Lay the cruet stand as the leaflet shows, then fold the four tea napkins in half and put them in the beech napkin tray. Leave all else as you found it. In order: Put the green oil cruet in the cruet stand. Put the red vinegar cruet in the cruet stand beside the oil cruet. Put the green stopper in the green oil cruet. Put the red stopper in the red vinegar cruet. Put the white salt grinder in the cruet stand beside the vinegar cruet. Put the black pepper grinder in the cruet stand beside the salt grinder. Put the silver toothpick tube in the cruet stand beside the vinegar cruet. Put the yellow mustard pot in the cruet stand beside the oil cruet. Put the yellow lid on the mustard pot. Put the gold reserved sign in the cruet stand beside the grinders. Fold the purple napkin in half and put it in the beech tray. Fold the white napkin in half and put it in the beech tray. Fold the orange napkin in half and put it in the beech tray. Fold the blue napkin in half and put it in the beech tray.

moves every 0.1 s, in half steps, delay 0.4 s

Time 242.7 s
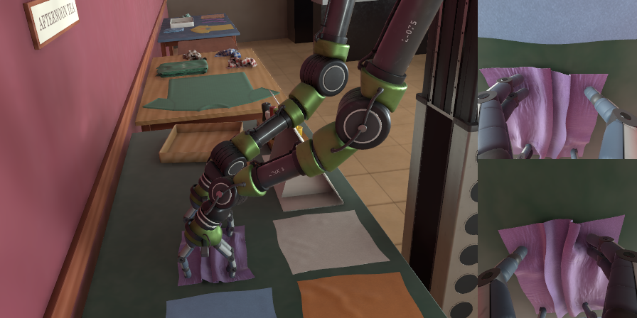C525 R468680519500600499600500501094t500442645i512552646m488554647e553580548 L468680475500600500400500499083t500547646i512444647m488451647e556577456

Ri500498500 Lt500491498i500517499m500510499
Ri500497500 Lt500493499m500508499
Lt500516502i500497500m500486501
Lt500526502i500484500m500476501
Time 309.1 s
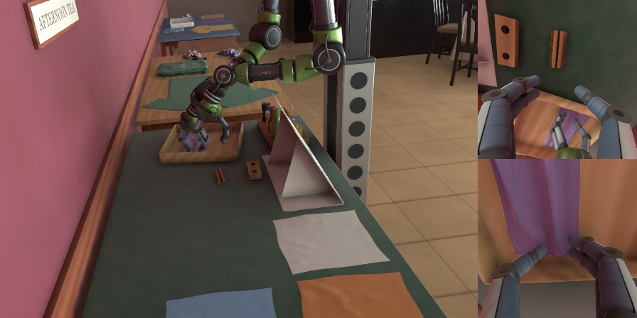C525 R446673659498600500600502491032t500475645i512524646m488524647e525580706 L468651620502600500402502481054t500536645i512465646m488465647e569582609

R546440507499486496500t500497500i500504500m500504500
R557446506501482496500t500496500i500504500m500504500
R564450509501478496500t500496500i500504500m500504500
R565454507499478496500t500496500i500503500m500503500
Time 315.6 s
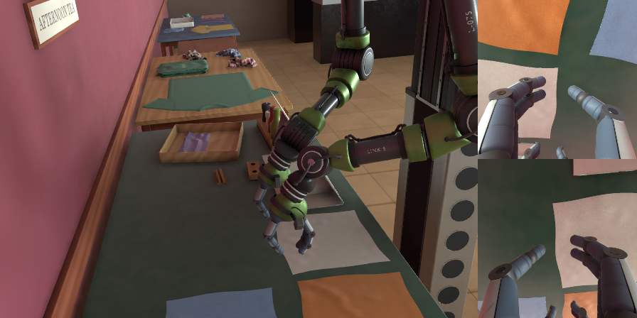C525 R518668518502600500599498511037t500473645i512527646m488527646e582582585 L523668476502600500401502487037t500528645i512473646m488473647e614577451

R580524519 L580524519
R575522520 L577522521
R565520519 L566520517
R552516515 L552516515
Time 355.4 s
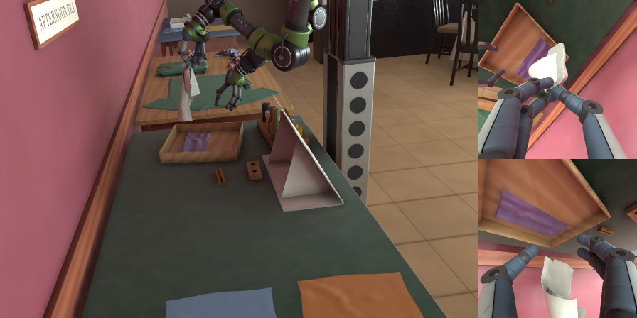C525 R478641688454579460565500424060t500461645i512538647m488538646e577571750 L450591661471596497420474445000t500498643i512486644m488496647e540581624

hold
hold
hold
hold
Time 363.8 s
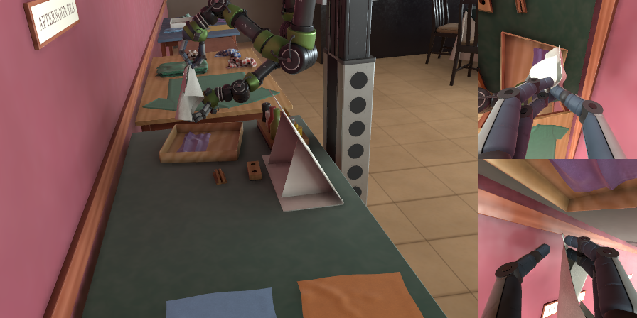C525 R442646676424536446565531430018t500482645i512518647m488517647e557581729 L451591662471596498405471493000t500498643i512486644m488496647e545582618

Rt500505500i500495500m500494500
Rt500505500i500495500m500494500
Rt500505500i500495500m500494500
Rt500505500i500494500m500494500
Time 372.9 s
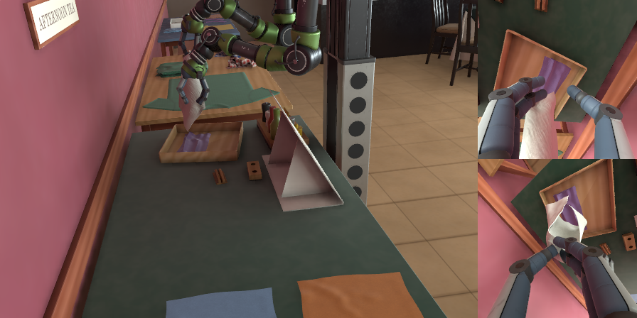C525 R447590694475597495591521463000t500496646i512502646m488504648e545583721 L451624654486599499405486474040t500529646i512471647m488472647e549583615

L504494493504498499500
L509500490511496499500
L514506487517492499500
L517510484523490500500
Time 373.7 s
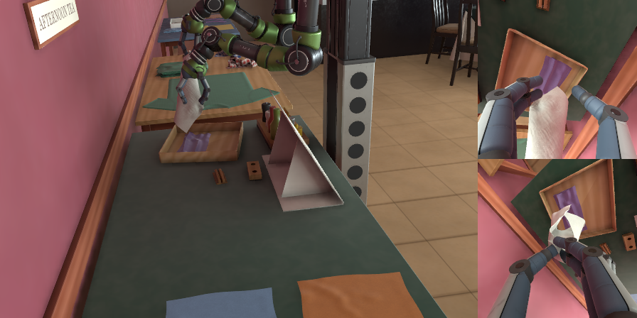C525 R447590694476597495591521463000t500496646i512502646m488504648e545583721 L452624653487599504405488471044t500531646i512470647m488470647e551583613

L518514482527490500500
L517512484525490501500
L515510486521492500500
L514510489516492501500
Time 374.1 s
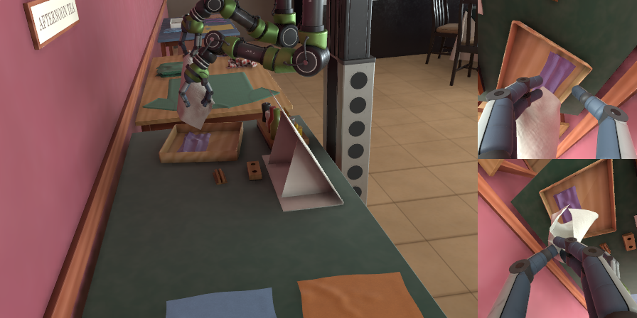C525 R447590694475597495591521463000t500496646i512502646m488504648e545583721 L454626650486598516407492465044t500531646i512470647m488470647e556583611

L511506493513494500500
hold
hold
L502498501502500501500
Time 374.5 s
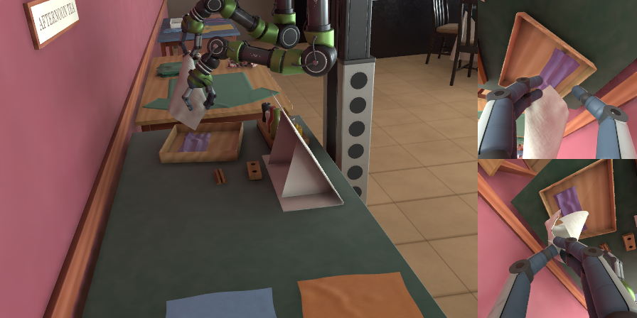C525 R447590694476597495591521463000t500496646i512502646m488504648e545583721 L457628648485595528409498459044t500531646i512470647m488470647e562583609

hold
hold
hold
L502500499
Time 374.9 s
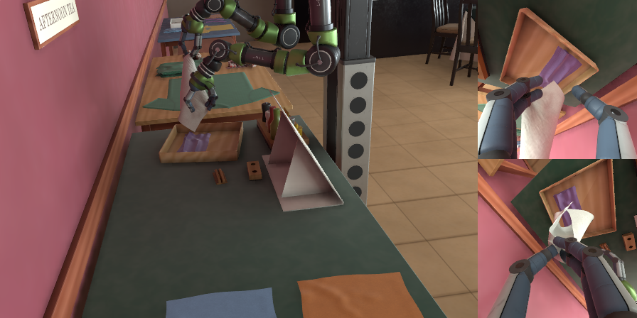C525 R447590694475597495591521463000t500496646i512502646m488504648e545583721 L458629647484593533410500457044t500531646i512470647m488470647e564582608

hold
hold
hold
hold
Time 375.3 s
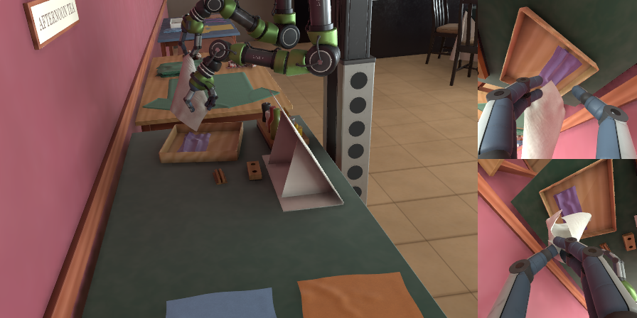C525 R447590694475597495591521463000t500496646i512502646m488504648e545583721 L458629647484593534410500457044t500531646i512470647m488470647e564582608

hold
hold
hold
L502498501
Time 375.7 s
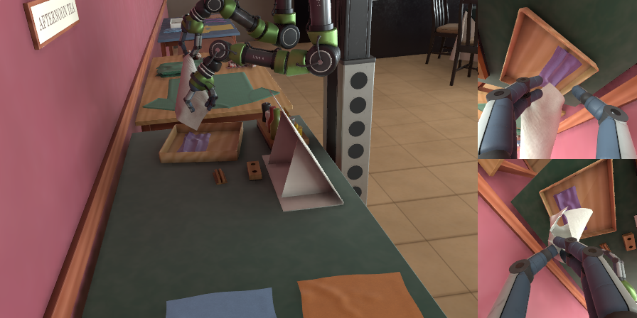C525 R447590694475597495591521463000t500496646i512502646m488504648e545583721 L458629647484593534410500457044t500531646i512470647m488470647e564582608

hold
hold
hold
hold
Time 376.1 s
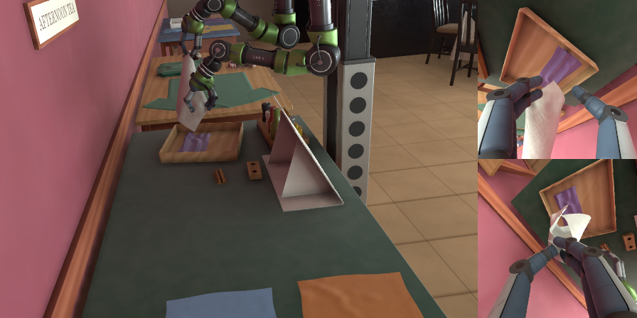C525 R447590694475597495591521463000t500496646i512502646m488504648e545583721 L458629647484593534410500457044t500531646i512470647m488470647e564582608

hold
hold
hold
hold
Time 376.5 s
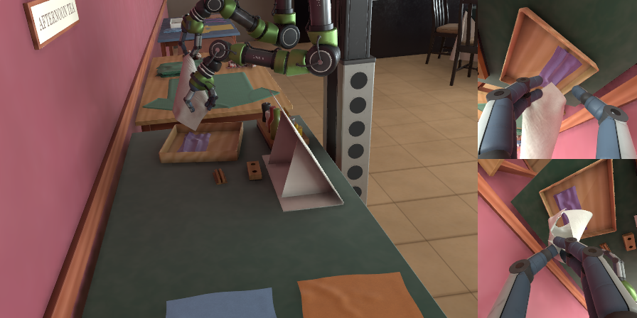C525 R447590694475597495591521463000t500496646i512502646m488504648e545583721 L458629647484593534410500457044t500531646i512470647m488470647e564582608

hold
hold
hold
hold
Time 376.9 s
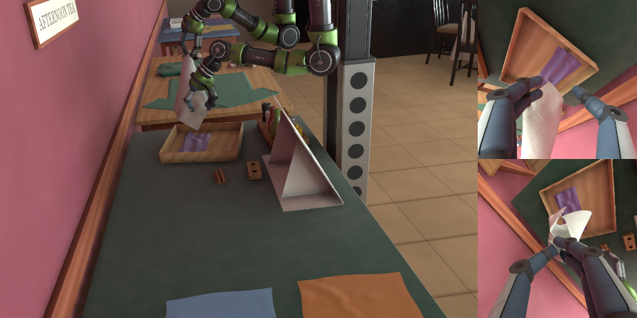C525 R447590694475597495591521463000t500496646i512502646m488504648e545583721 L458629647484593534410500457044t500531646i512470647m488470647e564582608

hold
hold
hold
hold
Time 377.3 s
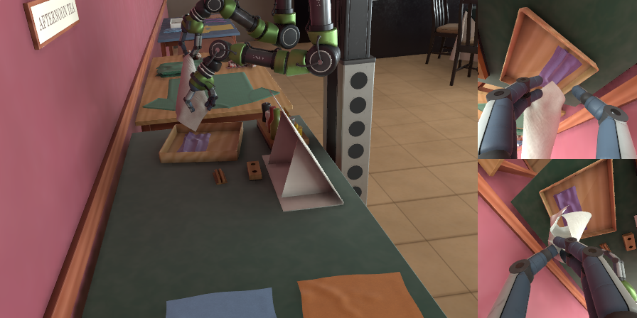C525 R447590694475597495591521463000t500496646i512502646m488504648e545583721 L458629647484593534410500457044t500531646i512470647m488470647e564582608

hold
hold
hold
hold
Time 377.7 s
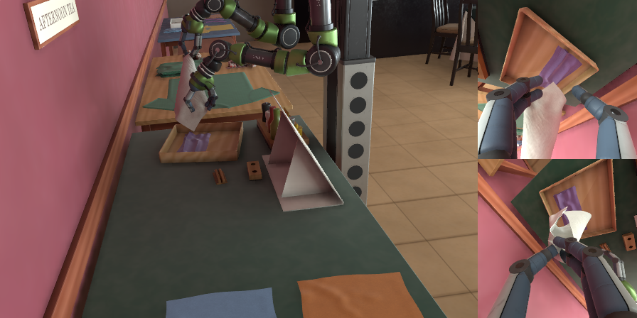C525 R447590694475597495591521463000t500496646i512502646m488504648e545583721 L458629647484593534410500457044t500531646i512470647m488470647e564582608

hold
hold
hold
hold
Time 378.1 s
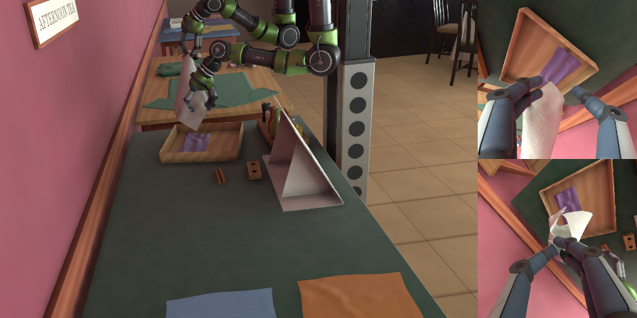C525 R447590694475597495591521463000t500496646i512502646m488504648e545583721 L458629647484593534410500457044t500531646i512470647m488470647e564582608

hold
hold
hold
hold
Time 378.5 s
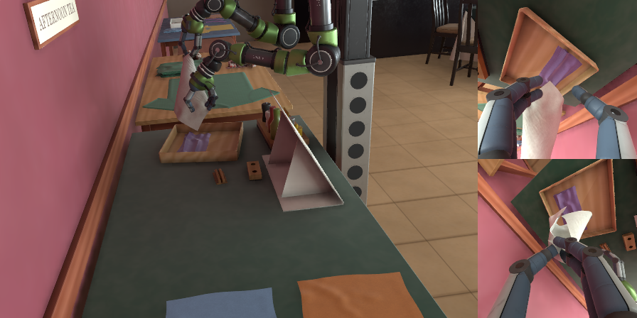C525 R447590694475597495591521463000t500496646i512502646m488504648e545583721 L458629647484593534410500457044t500531646i512470647m488470647e564582608

hold
hold
hold
hold
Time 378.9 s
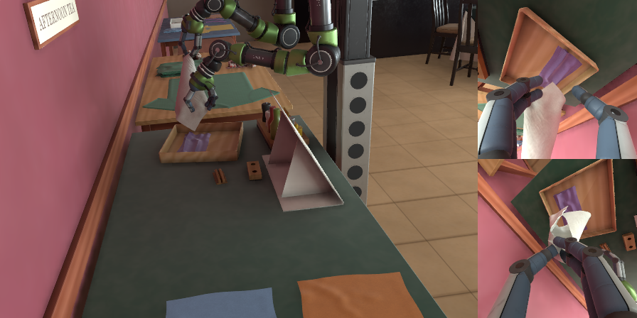C525 R447590694475597495591521463000t500496646i512502646m488504648e545583721 L458629647484593534410500457044t500531646i512470647m488470647e564582608

hold
hold
hold
hold
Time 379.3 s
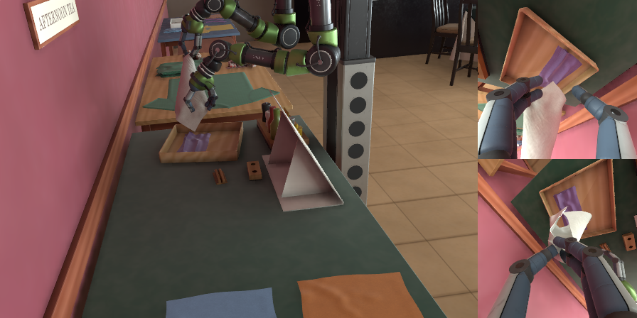C525 R447590694475597495591521463000t500496646i512502646m488504648e545583721 L458629647484593534410500457044t500531646i512470647m488470647e564582608

hold
hold
hold
hold
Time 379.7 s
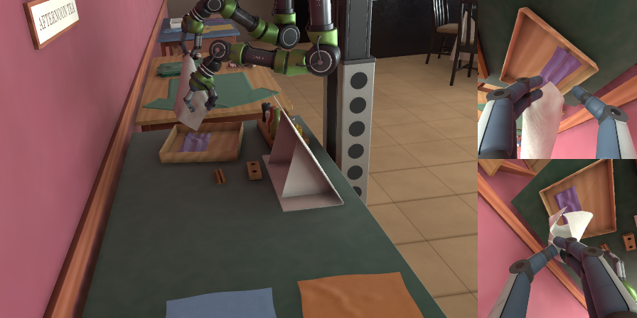C525 R447590694475597495591521463000t500496646i512502646m488504648e545583721 L458629647484593534410500457044t500531646i512470647m488470647e564582608

hold
hold
hold
hold
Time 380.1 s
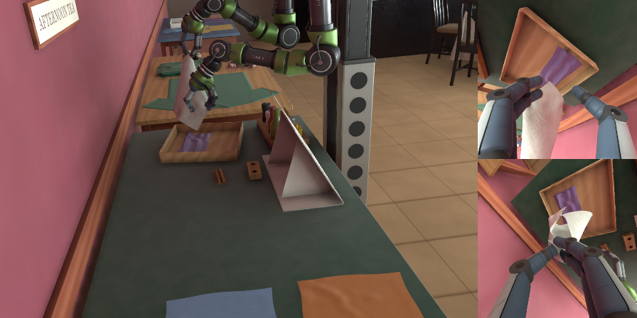C525 R447590694475597495591521463000t500496646i512502646m488504648e545583721 L458629647484593534410500457044t500531646i512470647m488470647e564582608

hold
hold
hold
hold
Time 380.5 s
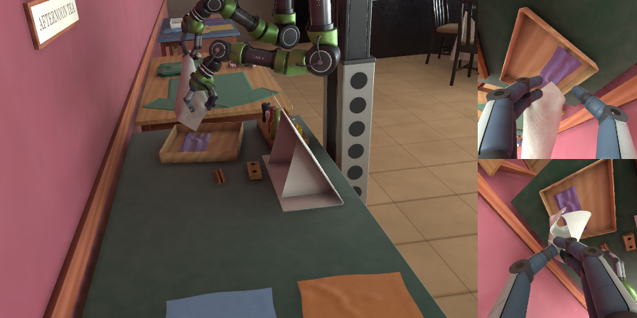C525 R447590694475597495591521463000t500496646i512502646m488504648e545583721 L458629647484593534410500457044t500531646i512470647m488470647e564582608

L510500503501496502500t500495500i500505500m500505500
R502498499500502500500 L519500506505492504500t500496499i500504499m500503499
R501498498 L534502512508486507500t500497500i500503500m500503500
R501498496499504502500 L543502517512482508500t500496499i500503499m500504499
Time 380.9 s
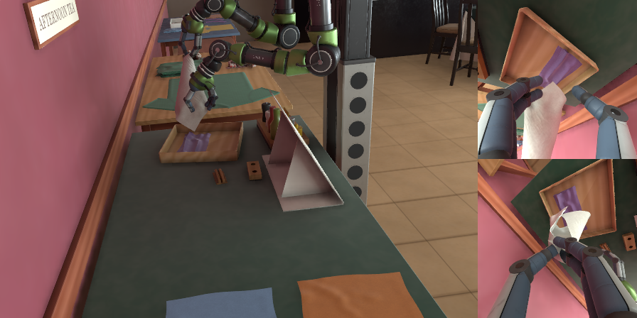C525 R447590694475597495591521463000t500496646i512502646m488504648e545583721 L458629647484593534410500457044t500531646i512470647m488470647e564582608

R499498496499506502500 L550504523516478511500t500490497i500507498m500508498
R499498496499508502500 L550504527517474511500t500498500i500502500m500502500
R497498495499508502500 L549504531519472514500t500494498i500506499m500505499
R498500493499508502500 L542504533519472514500t500505502i500498501m500497501
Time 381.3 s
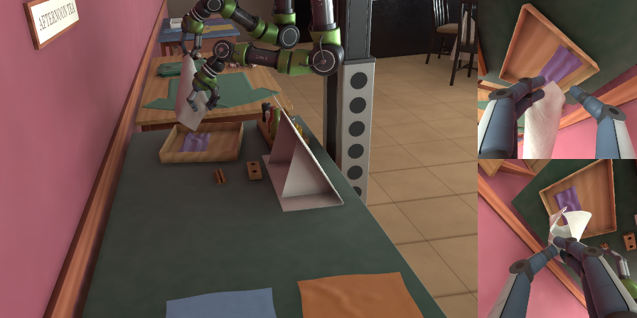C525 R447590694476597495590521462000t500496646i512502646m488504648e544583721 L460629648481592535412500453037t500527645i512473646m488473646e567582607

R496500493499510502500 L535504535519472514500
R497500491499512502500 L527504537521472514500
R497498491499512502500 L518504539520472516500
R497498491499512502500 L509504540520472518500
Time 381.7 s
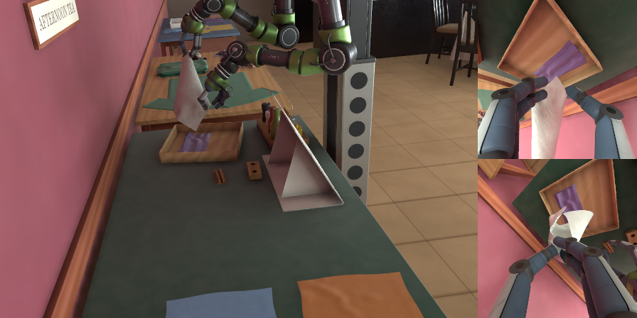C525 R446590693474597496588522458000t500496646i512502646m488504648e543583721 L468630653468586540421499439026t500521644i512478646m488478645e576580599

R497498491499514502500 L499502546517472520500
R497498491499514504500 L490502553517472520500
R497498491499514504500 L484504562517472522500
R495498490499514504500 L478504567517474522500
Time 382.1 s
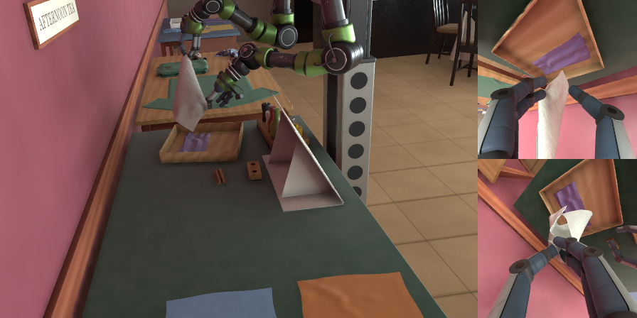C525 R445590691473596497585523453000t500496646i512502646m488503648e542583720 L471630659454578543431500427033t500526646i512476646m488475646e576579594

R495498490499514502500 L475504570514476523500
R495498490499516502500 L472504567513476520500
R495498488499514502500 L474504561513478520500
R497498489499514504500 L476504551511480518500
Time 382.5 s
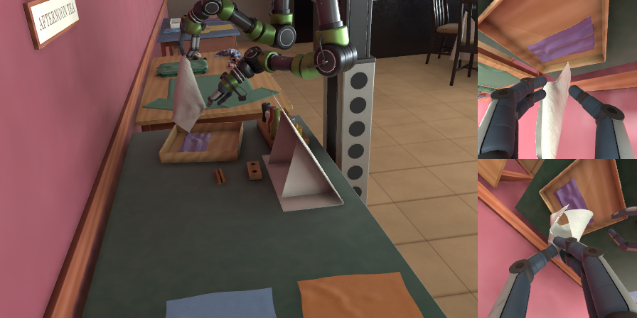C525 R444590690471596499581524446000t500496645i512502646m488503648e540583719 L469631668439568541443500418034t500526646i512476646m488475646e569581595

R497498489499514504500 L482502539509482517500
R497498491499514504500 L486504527506484514500
R497498489499514502500 L489504517505488512500
R497498491499512502500 L490504512504490507500
